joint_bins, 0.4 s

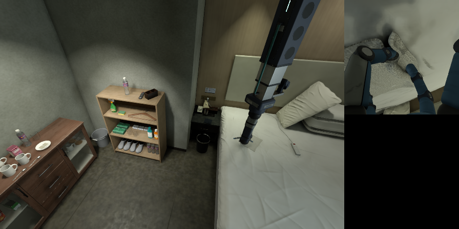R joints -26 -7 86 -20 -56 -9, 269 210 24, 24 33 -91, 54 74 41, 31, tips 0 -24 146, 113 0 130, 0 23 147, -112 0 132. Torso joints 410. Base. Camera -1132 -794 1529, 29 75 -60, 93 -37 0

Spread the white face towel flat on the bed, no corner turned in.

127 128 126 130 130 127 27 128 134 128 128 128 128 128 122 127 128 128 128 128 128 128 128
